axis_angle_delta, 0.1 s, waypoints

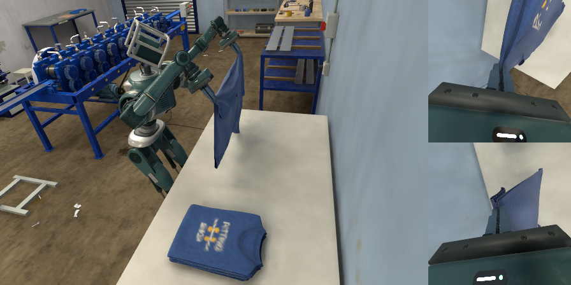R 487 -283 1286, 58 1 -81, -81 -3 -58, 4. L 475 314 1289, 59 -1 -81, -80 -3 -59, 6. Base. Camera 812 -1296 1817, -26 77 -58, 96 27 -7

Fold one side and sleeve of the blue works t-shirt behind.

right position: -0.3 -0.6 3.5; rotation: 0.11 -0.97 -0.21 1.6; gripper: 0.1
left position: 0.4 -0.4 3.4; rotation: 0.05 -0.99 -0.14 3.8; gripper: 0.7
base: 0.0 0.0 0.0
